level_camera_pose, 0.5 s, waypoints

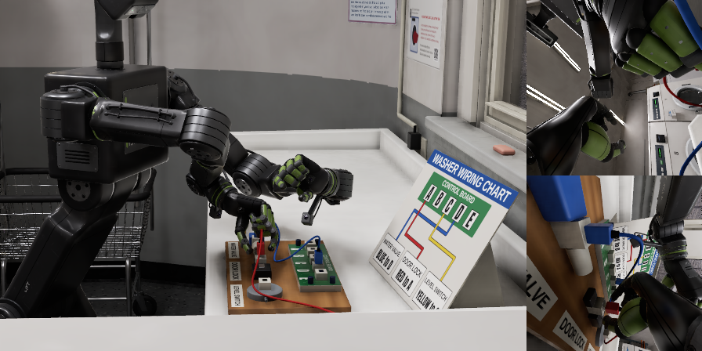R -4 556 1754, 14 63 -77, 99 -10 10, 18, tips 16 24 124, 15 70 125, 6 43 74, -10 40 64, -21 39 58. L 63 412 1679, -7 6 -100, 85 52 -3, 17, tips 15 -24 125, 15 -70 126, 7 -43 74, -10 -40 66, -22 -39 59. Base. Camera 1478, 0 22 98, 100 0 0
R499639689514563423599490510018t500500500i500500500m500500500r500500500l500500500 L516603670493506400585552497017t500500500i500500500m500500500r500500500l500500500 B500500500

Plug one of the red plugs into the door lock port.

R499638688509579440600495508017t500501500i500499500r500500503l500500502 Lt500501500
